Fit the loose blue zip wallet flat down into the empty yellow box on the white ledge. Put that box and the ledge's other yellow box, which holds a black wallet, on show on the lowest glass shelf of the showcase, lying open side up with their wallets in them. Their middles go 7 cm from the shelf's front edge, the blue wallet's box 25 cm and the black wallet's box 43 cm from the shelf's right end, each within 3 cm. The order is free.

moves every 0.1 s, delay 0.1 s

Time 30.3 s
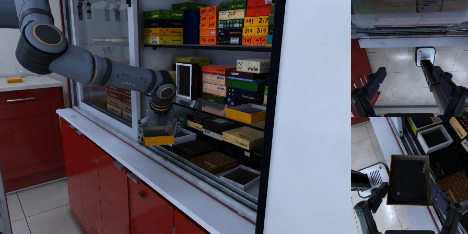C516 R480579484491582556599500515098e420506409 L384479616500600500558500419106e311398590

R497469516501523500500
R498468515501523500500
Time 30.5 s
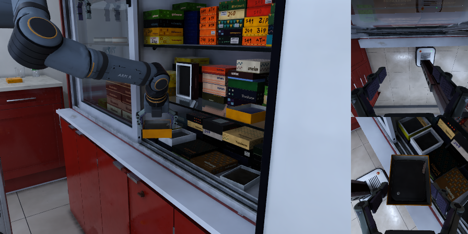C516 R479573487499582557600500501098e419503405 L385479616500600500558500419106e311398590

R500467513501522500500
R503467511502522500500
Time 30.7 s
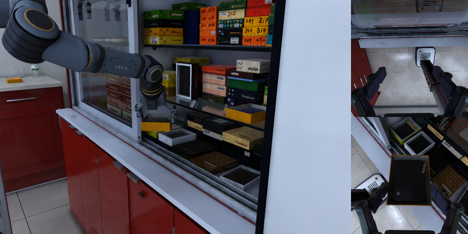C516 R479568490508582556599500487098e419499402 L385479616500600500558500419106e311398590

R505467509501523501500
R507467508501523501500
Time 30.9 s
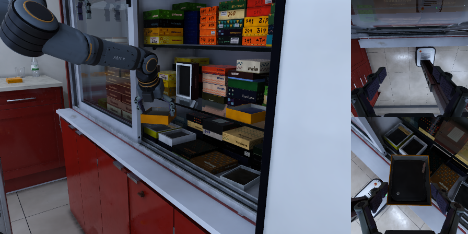C516 R480562492515582555596500474098e421496400 L384479616500600500558500419106e311398590

R510468508501523500500
R518471508501523500500
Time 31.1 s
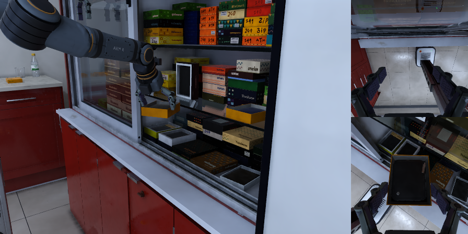C516 R481557494522582552592500460098e423493398 L385479616500600500558500419106e311398590

R528476509501523500500
R543486509500522500500
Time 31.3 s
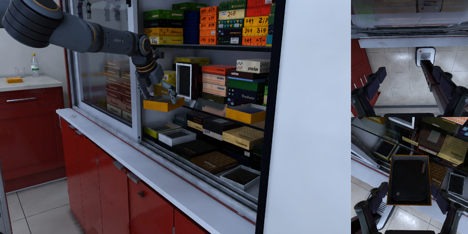C516 R484552495530582549585500448098e424493399 L385479616500600500558500419106e311398590

R555495510500521500500
R562502512500518500500
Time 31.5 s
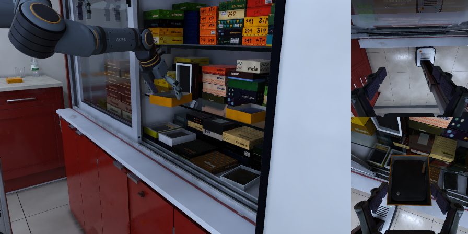C516 R490548496536582545577501436098e423500404 L384479616500600500558500419106e311398590

R563506513500515500500
R559508515500512499500
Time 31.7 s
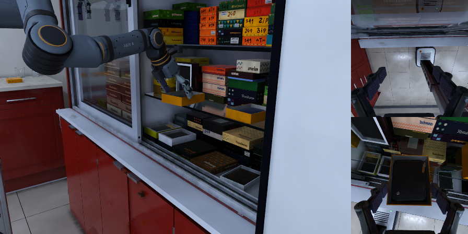C516 R501549498541582540569501428098e423509416 L384479616500600500558500419106e311398590

R551508515500509499500
R538507513
